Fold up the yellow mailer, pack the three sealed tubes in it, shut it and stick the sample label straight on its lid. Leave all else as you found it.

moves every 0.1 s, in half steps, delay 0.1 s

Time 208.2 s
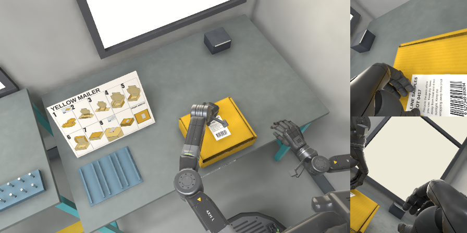C561 R598786382457562566468421552022t515528625i521565625m503566625r487566621l473568609e704765339 L531803406497600493449493414030t515476624i521430626m504431625r488430622l472428609e502746313

hold
L502514477i501500500
L509514458
L517514446e461494472
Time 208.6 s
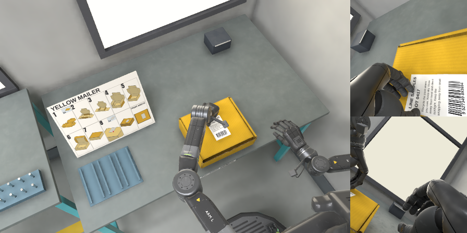C561 R598786382457562566468421552022t515528625i521565625m503566625r487566621l473568609e704765339 L532803405497600493450493414030t515476624i521430626m504431625r488430622l472428609e501746312

L519512445
L520512444i501501499
L519512447
L521512446
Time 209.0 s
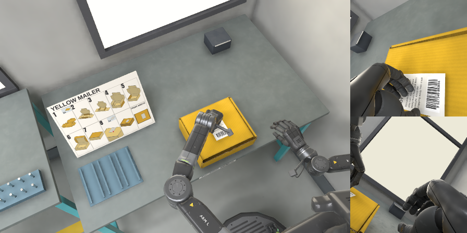C561 R598786382457562566468421552022t515528625i521565625m503566625r487566621l473568609e704765339 L536803395496600494450493414030t515476624i521430625m504431625r488430622l472428609e493745307

L519510447
L519506447i500500501m500499501
L518506450m500498501
L513506465
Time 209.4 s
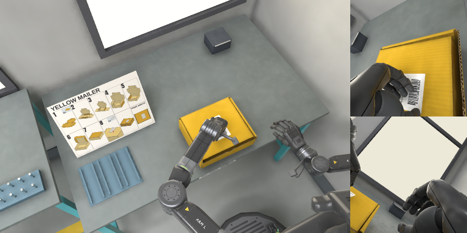C561 R598786382457562566468421552022t515528625i521565625m503566625r487566621l473568609e704765339 L540804386496600493450492414029t515476624i522431625m504432625r488430622l472428609e488745302

L505506482
hold
Li499500500
Li499499500
L497484495t500506500i499493500m501492500r500494500l500494500e498484501
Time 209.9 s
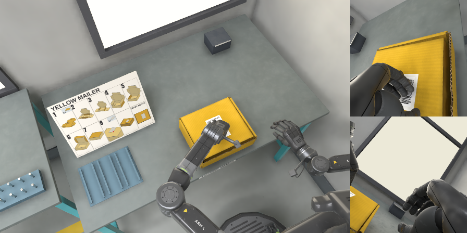C561 R598786382457562566468421552022t515528625i521565625m503566625r487566621l473568609e704765339 L541804384496600493449492414029t515476624i521431625m504431625r488430622l472428609e487745301

L498444496t500511500i500485500m501487500r500489500l500489500e497466504
L485420487502496499500t500516500i500481499m500482499r500488500l500484500e480456485
L460430466505490497500t500515500i500485500m500486500r500487500l501489500
L435452446511484495500i500493500r500490500
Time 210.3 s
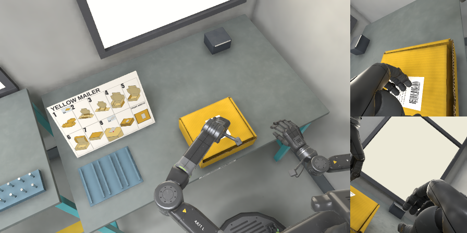C561 R598786383457562566468421552022t515528625i521565625m503566625r487566621l473568609e704765339 L538793381497600494452493413062t515490624i521413625m504413625r488417622l472412610e483738298

L420466438513482494500l500496499
L418474437515480495500t500502500
R499498498 L419476436514480496500
L420476433514480496500e455494393
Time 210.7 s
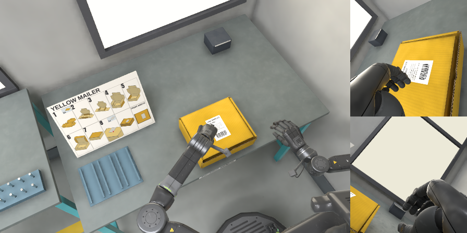C561 R598786382457562566467421552022t515528625i521565625m503566625r487566621l473568609e704765339 L524787371500600502462502407070t515495624i521411625m504410625r488411622l472409609e473737283

L420476433513480494500e461492388
L420478432515478493500e468492383
L419478430515478493500
L437480445511484495500
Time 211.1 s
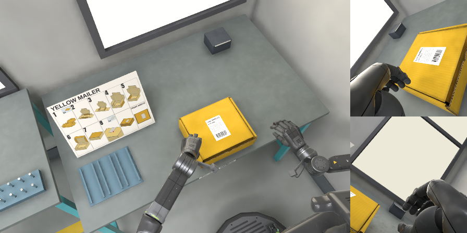C561 R598786382457562566467421552022t515528625i521565625m503566625r487566621l473568609e704766339 L506782356503599514478514403070t515496624i521411625m504410625r488411622l472409609e464736255

L467488471505492497500
R500498500500498500500
R501500502
hold
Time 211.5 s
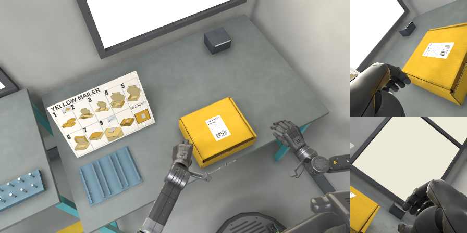C561 R598786382457562566467421552022t515528625i521565625m503566625r487566621l473568609e705765339 L502781353504599517482517403070t515496624i521411625m504410625r488411622l472409609e463736249

hold
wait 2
L498500501
hold
hold
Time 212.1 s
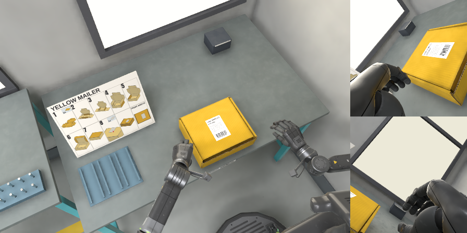C561 R598786382457562566467421552022t515528625i521565625m503566625r487566621l473568609e705765339 L502781353504599517482517403070t515496624i521411625m504410625r488411622l472409609e463736249

hold
hold
hold
hold
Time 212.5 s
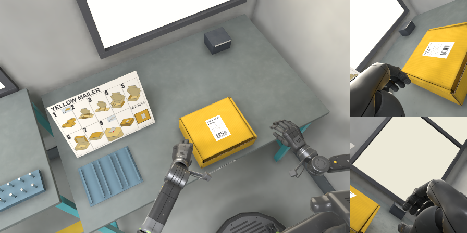C561 R598786382457562566467421552022t515528625i521565625m503566625r487566621l473568609e705765339 L502781353504599517482517403070t515496624i521411625m504410625r488411622l472409609e463736249

hold
hold
hold
hold
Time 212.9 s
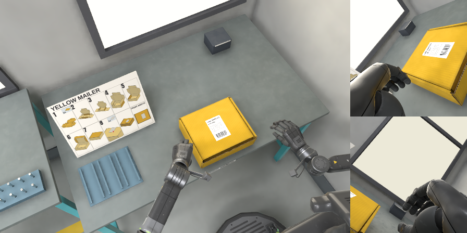C561 R598786382456562566467421552022t515528625i521565625m503566625r487566621l473568609e705765339 L502781353504599516482517403070t515496624i521411625m504410625r488411622l472409609e463736249

done
